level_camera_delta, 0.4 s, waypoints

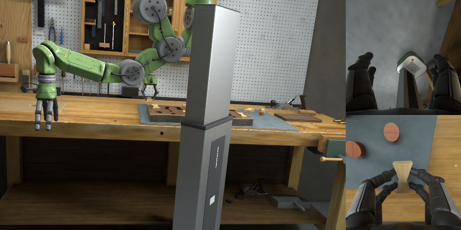R -125 380 2173, 0 100 0, -99 0 -15, 24, tips 18 -21 146, 18 19 146, -18 19 147, -18 -20 146. L -440 332 1207, 0 100 0, -15 0 99, 126, tips 18 74 147, 18 -74 147, -18 -74 147, -18 74 147. Base. Camera 1315, 2 22 98, 100 -8 0

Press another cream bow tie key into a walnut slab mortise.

R499477499499500500485t500508497i500487495m500487496r500512496 L500500500 B500500500
